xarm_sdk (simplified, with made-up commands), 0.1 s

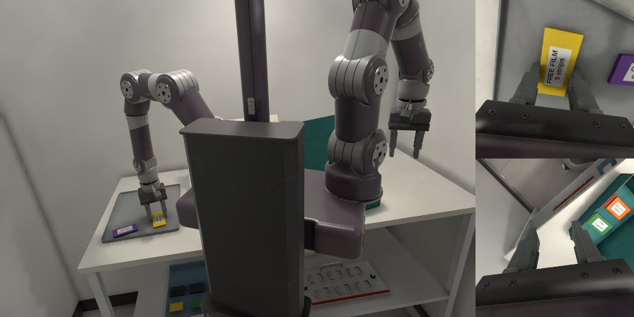R 283 -306 280, -1 1 -100, -1 100 1, 50. L 127 495 17, 0 -1 -100, -67 74 -1, 44. Base. Camera -624 -211 659, 83 39 -41, 39 -92 -9
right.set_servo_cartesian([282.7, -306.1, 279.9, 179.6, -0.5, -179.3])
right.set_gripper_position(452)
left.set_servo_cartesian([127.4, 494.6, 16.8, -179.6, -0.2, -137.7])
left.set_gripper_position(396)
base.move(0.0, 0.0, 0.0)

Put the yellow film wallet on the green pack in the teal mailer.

right.set_servo_cartesian([282.8, -306.0, 279.9, 179.6, -0.5, -179.3])
left.set_servo_cartesian([127.1, 494.1, 27.9, -179.6, -0.1, -137.7])
left.set_gripper_position(305)
